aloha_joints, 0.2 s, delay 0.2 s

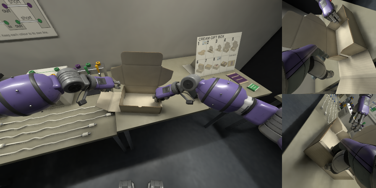R joints 76 48 -67 97 82 -49 -56, 511 -120 44, 29 -2 -96, 3 100 -1, 3, tips 15 42 124, 24 60 124, 7 60 124, -10 44 55. L joints 82 62 -72 114 54 -42 -16, 530 186 116, 44 18 -88, -41 91 -2, 52, tips 15 -39 125, 21 -106 124, 4 -107 125, -9 -30 77. Torso joints 442. Base. Head 0 50. Camera 158 0 521, 64 0 -76, 0 -100 0
[1.437, 1.081, -1.257, 1.992, 0.950, -0.738, -0.285, 0.54, 0.015, -0.039, 0.125, 0.021, -0.106, 0.124, 0.004, -0.107, 0.125, -0.009, -0.030, 0.077, 1.318, 0.836, -1.170, 1.700, 1.430, -0.864, -0.976, 0.03, 0.015, 0.042, 0.124, 0.024, 0.060, 0.124, 0.007, 0.060, 0.124, -0.010, 0.044, 0.055, 0.442, 0.000, 0.000, 0.000, -0.001, 0.871]

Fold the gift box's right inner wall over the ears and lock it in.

[1.425, 1.158, -1.226, 1.903, 1.251, -0.712, -0.307, 0.54, 0.015, -0.040, 0.124, 0.021, -0.106, 0.124, 0.004, -0.107, 0.125, -0.009, -0.031, 0.078, 1.309, 0.827, -1.177, 1.678, 1.439, -0.864, -0.992, 0.00, 0.021, 0.080, 0.101, 0.021, 0.044, 0.117, 0.005, 0.045, 0.116, -0.010, 0.043, 0.057, 0.441, 0.000, 0.000, 0.000, 0.001, 0.870]
